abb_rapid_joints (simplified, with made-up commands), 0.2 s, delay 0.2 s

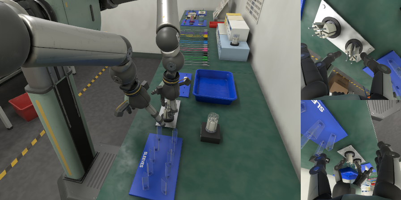R joints 109 52 -125 137 -47 -13 15, 398 -133 104, 17 33 -93, -89 46 0, 126, tips 0 -75 145, 23 74 147, 0 74 147, -23 74 147. L joints 103 -6 -121 88 -65 20 -52, 460 -34 65, -9 12 -99, 58 -80 -15, 49, tips 0 34 145, 23 -102 129, 0 -32 147, -23 -102 129. Torso joints 729. Base. Camera 560 -671 568, -21 79 -58, 97 24 -3
T_ROB_R: MoveAbsJ [108.5,51.7,-124.9,137.5,-46.7,-13.0,15.0], v10, fine, tool0;
T_ROB_R: g_MoveTo 126.1;
T_ROB_R: Set_thumb [0.0,-75.3,145.1];
T_ROB_R: Set_index [23.0,73.7,146.7];
T_ROB_R: Set_middle [0.0,73.7,146.7];
T_ROB_R: Set_ring [-23.0,73.7,146.7];
T_ROB_L: MoveAbsJ [103.2,-5.9,-120.8,87.6,-65.3,19.9,-52.1], v10, fine, tool0;
T_ROB_L: g_MoveTo 48.5;
T_ROB_L: Set_thumb [0.0,33.9,145.1];
T_ROB_L: Set_index [23.0,-102.2,129.5];
T_ROB_L: Set_middle [0.0,-32.3,146.8];
T_ROB_L: Set_ring [-23.0,-102.3,129.4];
Set_torso [729.3];
Set_base [0.0,0.0,0.0];

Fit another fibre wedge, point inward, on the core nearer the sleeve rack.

T_ROB_R: Set_index [23.0,73.6,146.8];
T_ROB_R: Set_middle [0.0,73.6,146.8];
T_ROB_R: Set_ring [-23.0,73.6,146.8];
T_ROB_L: MoveAbsJ [104.8,-5.5,-119.7,88.2,-66.3,21.1,-52.0], v60, fine, tool0;
T_ROB_L: g_MoveTo 48.8;
T_ROB_L: Set_thumb [0.0,33.6,145.1];
T_ROB_L: Set_index [23.0,-102.6,129.8];
T_ROB_L: Set_middle [0.0,-32.8,146.7];
T_ROB_L: Set_ring [-23.0,-101.6,129.8];
